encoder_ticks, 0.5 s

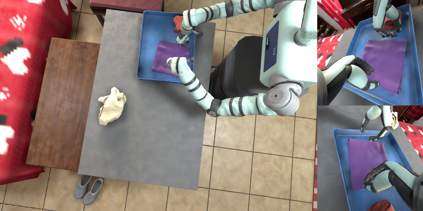R joints 39 15 -21 99 87 -135 61, 448 -89 872, -41 -11 -91, 75 53 -40, 3, tips 13 30 104, 18 46 105, 3 46 105. L joints 45 14 -23 91 79 -122 47, 493 63 885, -29 12 -95, -73 61 30, 26, tips 12 -20 105, 17 -59 105, 3 -59 105. Torso joints 262. Base. Camera 534 421 2034, 2 -12 -99, -99 -13 0
2492,2223,1807,3174,3034,514,2741,3,13,30,104,18,46,105,3,46,105,2565,2212,1788,3085,2944,662,2578,26,12,-20,105,17,-59,105,3,-59,105,262,0,0,2048

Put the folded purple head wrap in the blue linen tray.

2487,2220,1815,3177,3032,530,2567,0,13,37,104,18,40,105,4,41,105,2586,2221,1813,3018,2938,784,2257,26,12,-20,104,17,-58,105,3,-59,105,263,0,0,2048
